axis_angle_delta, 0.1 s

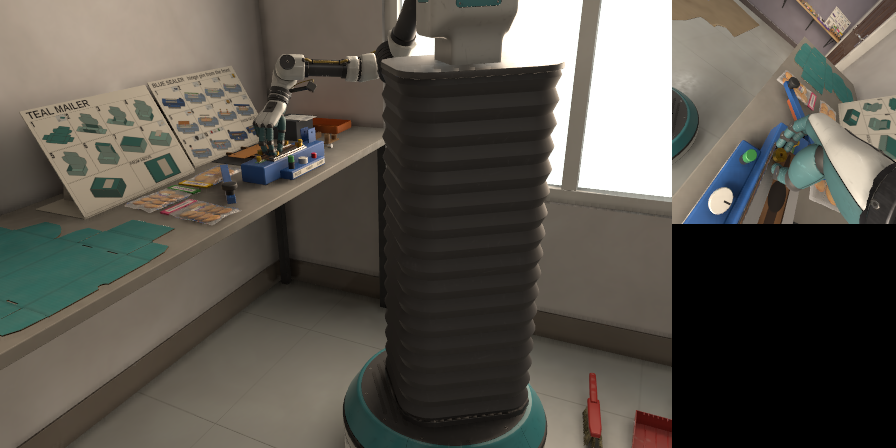R 409 -357 866, -1 0 -100, 59 81 -1, 25, tips 15 28 124, 24 67 125, 6 68 124, -10 41 57, -22 41 52. Base. Camera 398 1229 1277, -9 -92 -38, -99 12 -5

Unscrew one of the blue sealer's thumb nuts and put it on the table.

position: 0.1 0.2 0.1; rotation: 0.00 -0.02 -1.00 25.4; gripper: 2.9; thumb: 0.0 -0.2 0.1; index: 0.0 0.1 0.1; middle: 0.0 0.1 0.1; ring: 0.0 -0.1 0.6; little: 0.1 -0.2 0.5
base: 0.0 0.0 0.0
